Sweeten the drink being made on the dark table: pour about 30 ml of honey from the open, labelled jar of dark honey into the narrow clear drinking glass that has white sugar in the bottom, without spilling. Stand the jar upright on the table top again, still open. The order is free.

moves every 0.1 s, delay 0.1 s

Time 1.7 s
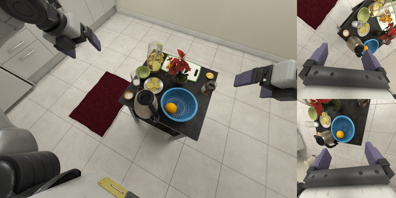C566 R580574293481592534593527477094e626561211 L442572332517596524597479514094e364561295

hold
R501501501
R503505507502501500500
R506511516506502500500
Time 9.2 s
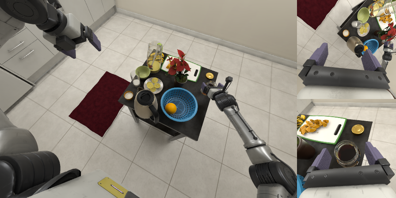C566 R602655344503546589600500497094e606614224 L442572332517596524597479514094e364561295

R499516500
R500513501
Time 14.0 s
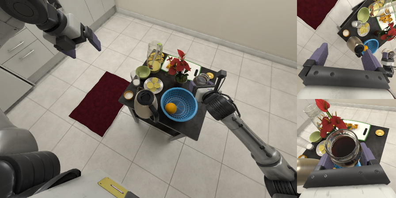C566 R558613322491546589600500509070e613607219 L442572332517596524597479514094e364561296

R453484487500495500500
R450486492500496500500
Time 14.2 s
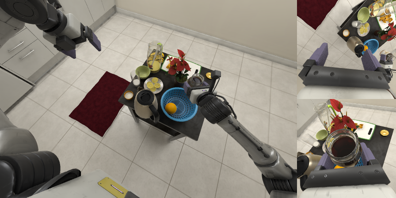C566 R549610319489546588599500513070e611607222 L442572332517596524597479514094e364561296

R448486498500496500500e476507531
R448488505499496501500
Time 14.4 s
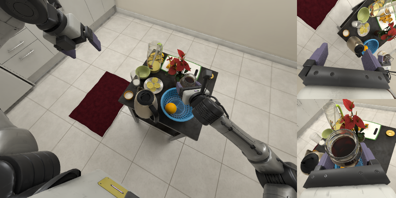C566 R538608318486546588599500515070e607608229 L442572332517596524597479514094e364561296

R449491511498497503500
R450494514495498504500
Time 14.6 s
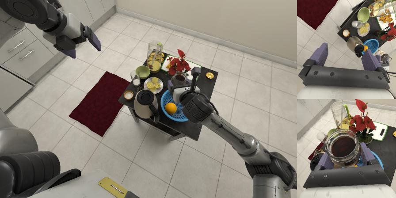C566 R528606320484547587598502518070e600609236 L442572332517596524597479514094e364561296

R449497516492498506500
R449498519490499507500
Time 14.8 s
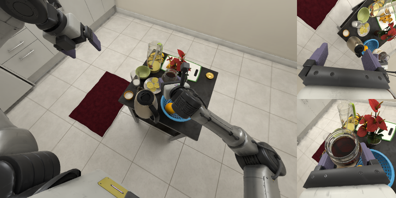C566 R517605323481551584598507519070e592608244 L442572332517596524597479514094e364561296

R450500522488499508500e455498533
R451501523487500509500
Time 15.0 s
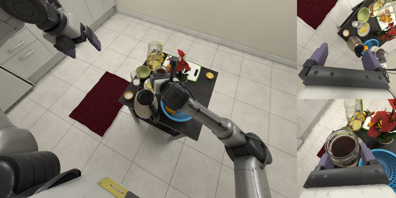C566 R505606329476559577597515518070e583607251 L442572332517596524597479514094e364561296

R453503522487500510500
R454509523487500510500
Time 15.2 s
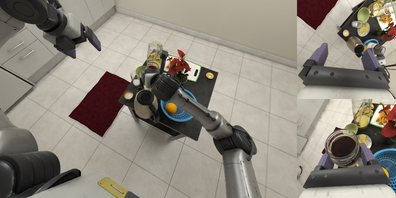C566 R497606332473563573596522516070e574607257 L442572332517596524597479514094e364561296

R456515524488500509500
R459522523489500508500
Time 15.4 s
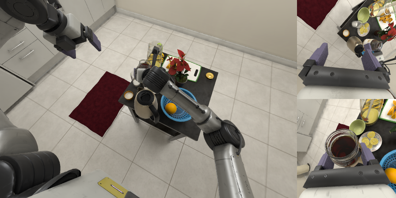C566 R488610337469567567595529514070e564606261 L442572332517596524597479514094e364561296

R463526520491500507500
R469526517494500505500
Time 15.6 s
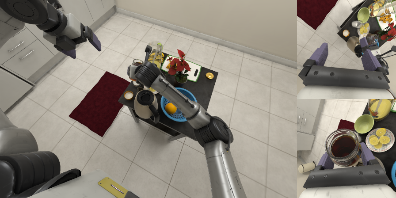C566 R480615342466570562593535512070e556606263 L442572332517596524597479514094e364561295

R474522515496500503500
R482516511
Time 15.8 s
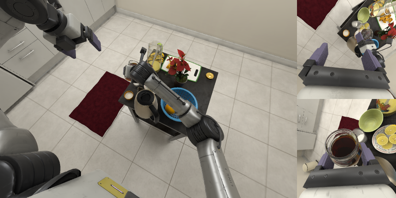C566 R474620345464572560592537511070e550607264 L442572331517596524597479514094e364561296

R489511508
R496506504e492504499
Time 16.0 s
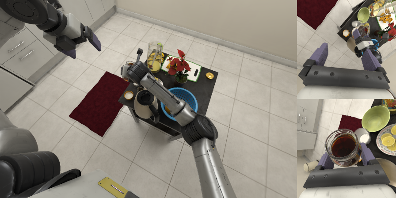C566 R471622346464572559592538510070e547607264 L442572332517596524597479514094e364561296

hold
hold
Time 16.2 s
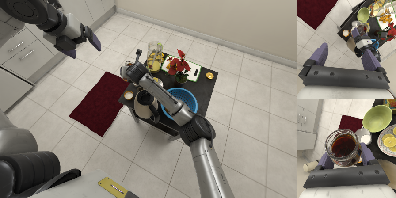C566 R471623347464572559592538510070e545608264 L442572332517596524597479514094e364561296

hold
hold
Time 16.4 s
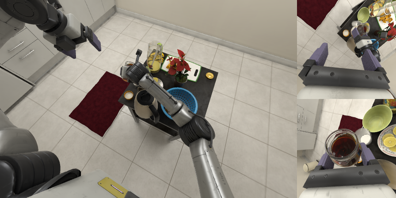C566 R471623347464572560592538510070e546608264 L442572332517596524597479514094e364561296

hold
hold
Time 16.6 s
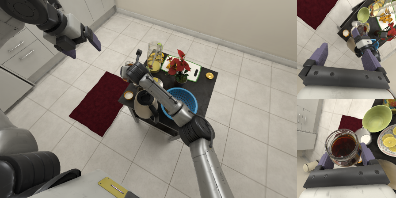C566 R471623347464572560592538510070e546608264 L442572332517596524597479514094e364561295

hold
hold
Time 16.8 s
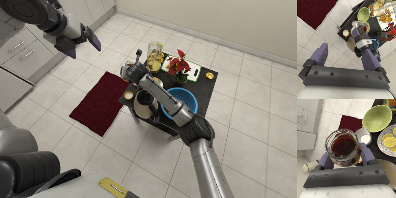C566 R471623347464572560592538510070e546608264 L442572332517596524597479514094e364561296

hold
hold
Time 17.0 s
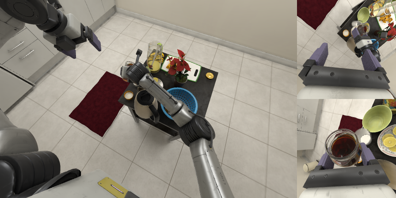C566 R471623347464572560592538510070e546608264 L442572332517596524597479514094e364561295

hold
hold
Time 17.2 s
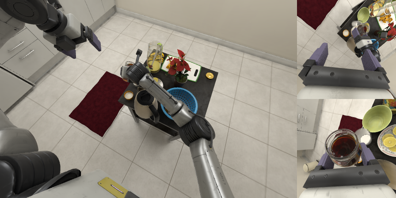C566 R471623347464572560592538510070e546608264 L442572332517596524597479514094e364561295

hold
hold
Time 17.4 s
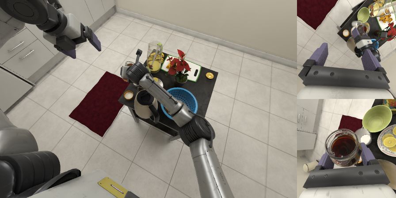C566 R471623347464572560592538510070e546608264 L442572332517596524597479514094e364561295

hold
hold
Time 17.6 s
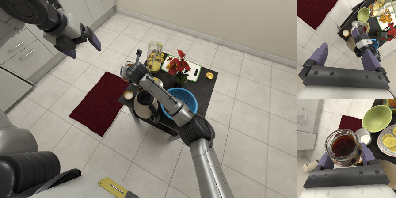C566 R471623347464572560592538510070e546608264 L442572332517596524597479514094e364561295

hold
hold
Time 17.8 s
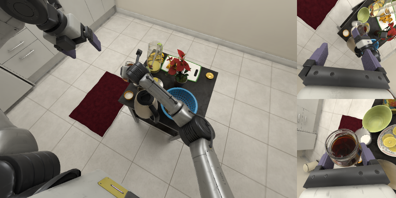C566 R471623347464572560592538510070e546608264 L442572332517596524597479514094e364561295

hold
hold
